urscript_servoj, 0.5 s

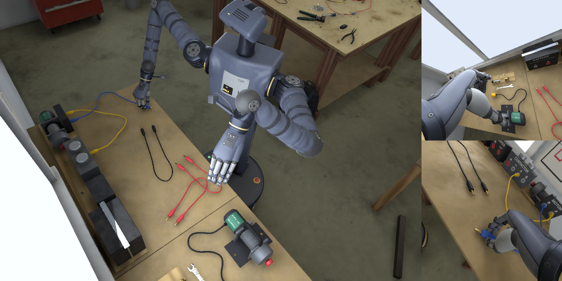R joints 54 123 -120 121 -121 -9 -165, 178 -488 15, 0 6 -100, 100 5 0, 11, tips 14 34 124, 24 60 126, 6 61 125, -9 40 61, -21 40 54. L joints 99 32 -55 88 65 -107 45, 587 170 461, 0 0 -100, -100 0 0, 96, tips 15 12 123, 21 -106 124, 4 -106 125, -13 -107 122, -28 -104 102. Torso joints 757. Base. Camera 1071 362 1248, -55 -27 -79, -49 87 5
servoj([0.9416, 2.1387, -2.0981, 2.1144, -2.1202, -0.1520, -2.8806]) # right
rq_move(226) # right
set_thumb([0.014, 0.034, 0.124]) # right
set_index([0.024, 0.060, 0.126]) # right
set_middle([0.006, 0.061, 0.125]) # right
set_ring([-0.009, 0.040, 0.061]) # right
set_little([-0.021, 0.040, 0.054]) # right
servoj([1.7329, 0.5531, -0.9588, 1.5357, 1.1318, -1.8701, 0.7887]) # left
rq_move(0) # left
set_thumb([0.015, 0.012, 0.123]) # left
set_index([0.021, -0.106, 0.124]) # left
set_middle([0.004, -0.106, 0.125]) # left
set_ring([-0.013, -0.107, 0.122]) # left
set_little([-0.028, -0.104, 0.102]) # left
set_torso([0.757])
set_base([0.000, 0.000, 0.0000])

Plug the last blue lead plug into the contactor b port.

servoj([0.9481, 2.1642, -2.0770, 2.1331, -2.2173, -0.1265, -2.7745]) # right
rq_move(255) # right
set_thumb([0.017, 0.052, 0.119]) # right
set_index([0.022, 0.050, 0.123]) # right
set_middle([0.006, 0.054, 0.122]) # right
set_ring([-0.010, 0.041, 0.057]) # right
set_little([-0.021, 0.041, 0.051]) # right
servoj([1.7321, 0.5543, -0.9584, 1.5368, 1.1321, -1.8698, 0.7886]) # left
set_base([0.000, 0.000, -0.0003])
